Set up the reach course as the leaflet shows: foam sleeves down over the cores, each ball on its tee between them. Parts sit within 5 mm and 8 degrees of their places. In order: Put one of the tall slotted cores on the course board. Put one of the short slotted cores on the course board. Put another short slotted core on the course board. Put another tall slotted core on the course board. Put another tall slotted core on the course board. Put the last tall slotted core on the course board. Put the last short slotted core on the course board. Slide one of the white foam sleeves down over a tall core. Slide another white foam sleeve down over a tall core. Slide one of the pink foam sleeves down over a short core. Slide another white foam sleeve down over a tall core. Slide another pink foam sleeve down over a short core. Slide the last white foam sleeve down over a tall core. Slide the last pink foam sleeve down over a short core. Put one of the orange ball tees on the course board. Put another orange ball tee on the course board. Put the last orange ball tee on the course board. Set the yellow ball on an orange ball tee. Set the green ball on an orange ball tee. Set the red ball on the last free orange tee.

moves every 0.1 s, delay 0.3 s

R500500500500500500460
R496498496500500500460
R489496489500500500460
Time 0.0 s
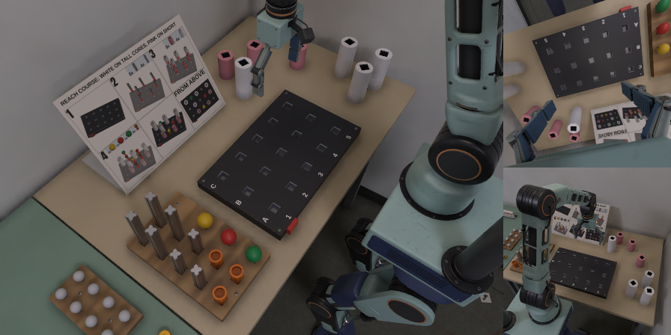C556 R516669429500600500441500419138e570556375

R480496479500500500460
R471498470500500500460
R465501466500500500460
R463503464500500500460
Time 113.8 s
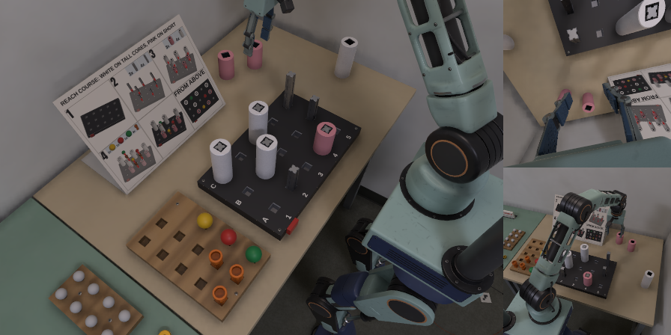C556 R504681481488599508444500417073e561578410

R498523546503501503500
R498524543503501503500
R499526535503501503500
R498525525503500503500
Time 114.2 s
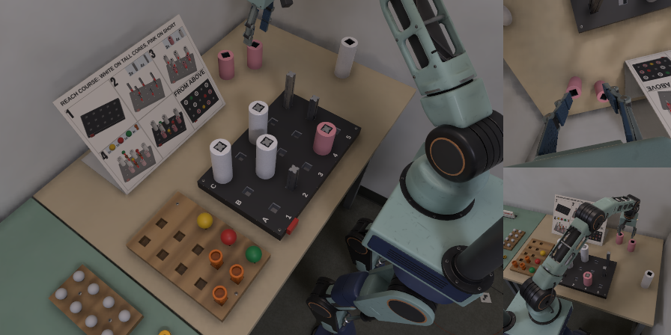C556 R504690502484598510443499418072e559594423

R499521514502500502500
R499515504
R499509500
R499504499
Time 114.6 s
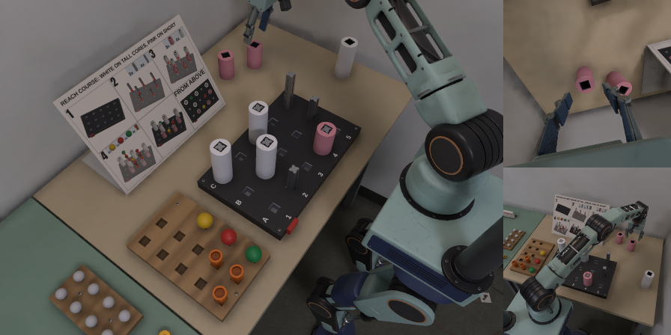C556 R504700513481597513442499418073e559609430

hold
hold
R499508500
R498516501
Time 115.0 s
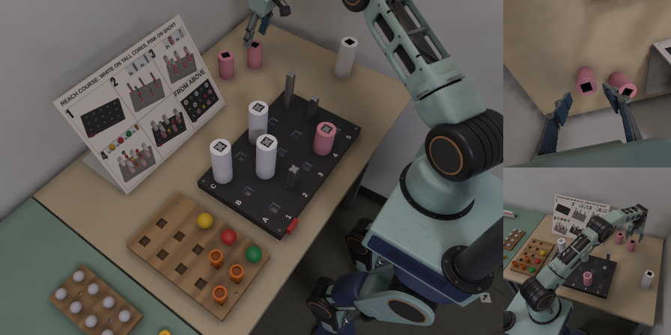C556 R504703513481597513442500418073e559609430

R499525501
R499527501501500501500
R500525500
R500518500
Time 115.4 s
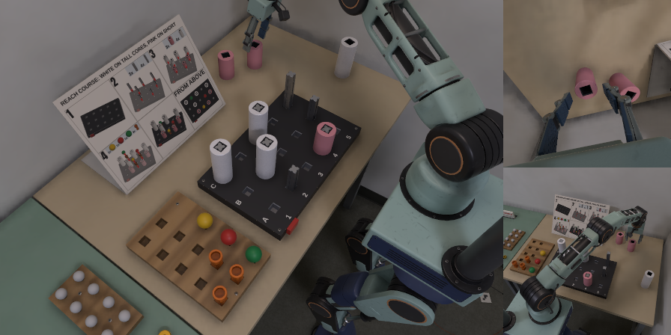C556 R503709513481597513442500418072e558613431

R500509500
hold
hold
R500500500500500500460
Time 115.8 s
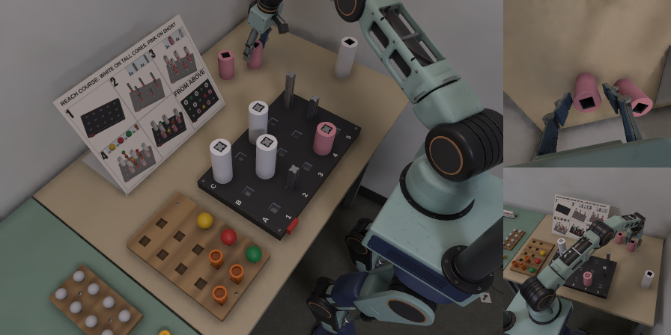C556 R503718513480597514442500418073e558617432

R500500500500500500460
R500500500500500500460
R500500500500500500460
R500500500500500500460
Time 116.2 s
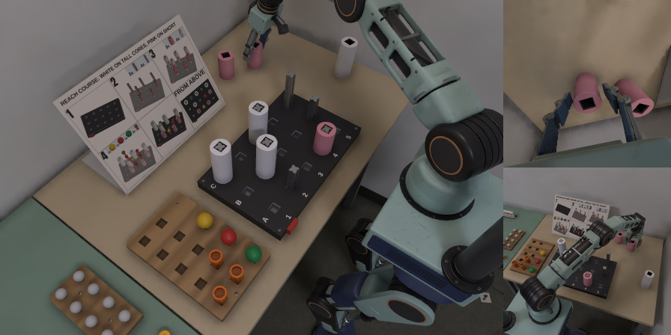C556 R503717513480597514442500418064e558617432

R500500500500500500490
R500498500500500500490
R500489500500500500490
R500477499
